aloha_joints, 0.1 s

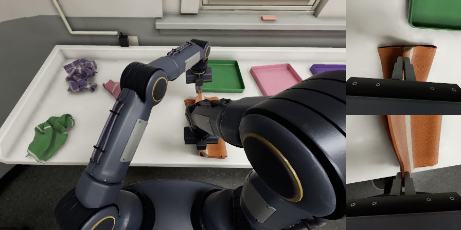R joints -78 35 -55 130 5 41 24, 292 -108 90, -1 -14 -99, -4 -99 14, 5. L joints -34 72 -10 43 -1 72 29, 581 -125 91, 0 -14 -99, -4 -99 14, 3. Torso joints 529. Base. Head 0 56. Camera 44 -1 680, 56 0 -83, 0 -100 0
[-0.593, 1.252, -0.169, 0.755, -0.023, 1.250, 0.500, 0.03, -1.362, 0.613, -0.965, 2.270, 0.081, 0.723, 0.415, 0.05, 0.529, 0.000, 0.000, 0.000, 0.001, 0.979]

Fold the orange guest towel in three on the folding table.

[-0.592, 1.251, -0.168, 0.757, -0.023, 1.248, 0.499, 0.02, -1.363, 0.614, -0.965, 2.269, 0.080, 0.726, 0.417, 0.02, 0.529, 0.000, 0.000, 0.000, 0.000, 0.979]
